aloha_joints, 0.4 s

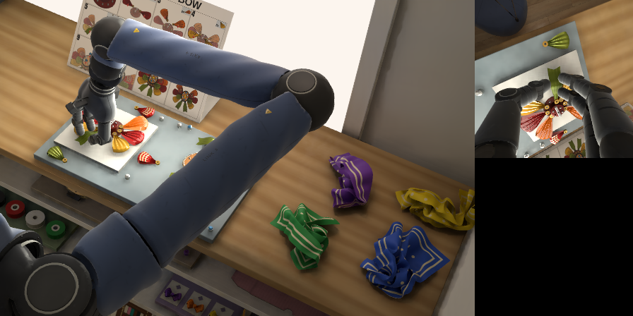R joints 105 22 -96 119 -68 9 125, 612 105 67, 1 26 -97, 43 87 24, 12, tips 0 -17 176, 15 17 179, -15 18 178. Torso joints 554. Camera -436 -730 1416, 63 27 -73, 47 -88 8
[1.834, 0.387, -1.671, 2.070, -1.195, 0.160, 2.176, 0.08, 0.000, -0.017, 0.176, 0.015, 0.017, 0.179, -0.015, 0.018, 0.178, 0.554]

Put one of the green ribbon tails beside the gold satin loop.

[1.830, 0.386, -1.673, 2.070, -1.194, 0.155, 2.173, 0.00, 0.000, -0.014, 0.175, 0.015, 0.013, 0.177, -0.015, 0.016, 0.177, 0.554]
